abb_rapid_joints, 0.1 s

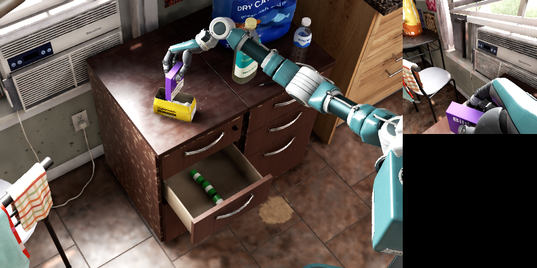R joints 66 41 -16 36 71 -68 -3, 729 -431 525, 17 57 -80, 97 -24 4, 17, tips 15 31 125, 21 63 126, 4 62 125, -12 62 122, -27 60 109. Torso joints 605. Camera 450 763 1855, 9 -59 -80, -98 -18 3
MoveAbsJ [65.7,41.0,-15.8,36.1,70.9,-67.8,-2.8], vmax, fine, tool0;
g_MoveTo 16.7;
Set_thumb [15.1,31.0,124.8];
Set_index [21.0,63.0,125.8];
Set_middle [3.7,62.5,125.0];
Set_ring [-12.1,61.6,121.9];
Set_little [-27.2,59.7,109.4];
Set_torso [605.2];

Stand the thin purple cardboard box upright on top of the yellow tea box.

MoveAbsJ [65.7,40.8,-15.9,35.9,70.5,-67.4,-2.8], vmax, fine, tool0;
g_MoveTo 2.0;
Set_thumb [14.2,47.0,119.8];
Set_index [20.7,53.3,122.9];
Set_middle [4.0,58.8,123.8];
Set_ring [-12.5,60.0,121.1];
Set_little [-27.5,59.1,108.9];
